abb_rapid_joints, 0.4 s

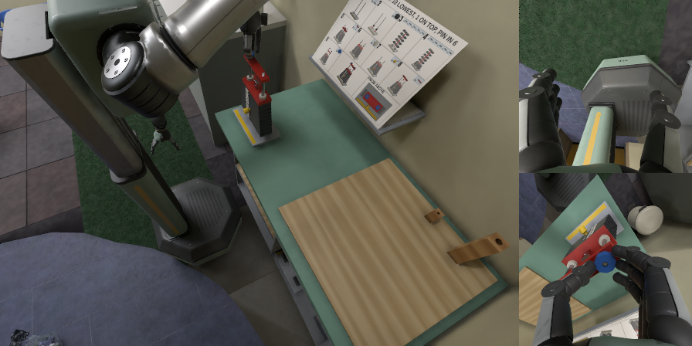R joints 117 -2 -105 99 -70 24 135, 434 91 1154, 2 1 -100, 55 83 2, 27, tips 0 -23 145, 23 17 146, 0 22 147, -23 17 146. L joints 0 27 -106 30 0 6 -90, -21 364 470, -17 -12 -98, 96 -25 -13, 126, tips 0 76 145, 23 -74 147, 0 -74 147, -23 -74 147. Torso joints 858. Base. Camera 103 -677 1701, 23 46 -86, 91 -42 2
T_ROB_R: MoveAbsJ [117.5,-1.6,-104.7,98.7,-69.8,23.6,134.7], vmax, fine, tool0;
T_ROB_R: g_MoveTo 26.6;
T_ROB_R: Set_thumb [0.0,-22.8,145.3];
T_ROB_R: Set_index [23.0,17.2,145.5];
T_ROB_R: Set_middle [0.0,21.5,146.9];
T_ROB_R: Set_ring [-23.0,17.2,145.8];
T_ROB_L: MoveAbsJ [-0.1,27.5,-106.0,29.8,-0.4,5.8,-90.2], vmax, fine, tool0;
T_ROB_L: g_MoveTo 126.1;
T_ROB_L: Set_thumb [0.0,75.7,144.9];
T_ROB_L: Set_index [23.0,-74.1,146.5];
T_ROB_L: Set_middle [0.0,-74.1,146.5];
T_ROB_L: Set_ring [-23.0,-74.1,146.5];
Set_torso [857.5];
Set_base [0.0,0.0,0.0];

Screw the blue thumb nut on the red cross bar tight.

T_ROB_R: MoveAbsJ [115.9,-2.0,-102.9,97.8,-72.5,22.6,163.0], vmax, fine, tool0;
T_ROB_R: g_MoveTo 26.4;
T_ROB_R: Set_thumb [0.0,-24.0,145.3];
T_ROB_R: Set_index [23.0,17.0,145.6];
T_ROB_R: Set_middle [0.0,22.2,146.8];
T_ROB_R: Set_ring [-23.0,17.0,146.0];
T_ROB_L: MoveAbsJ [-0.1,27.4,-106.0,29.6,-0.4,6.0,-90.2], vmax, fine, tool0;
Set_base [0.0,0.1,0.0];
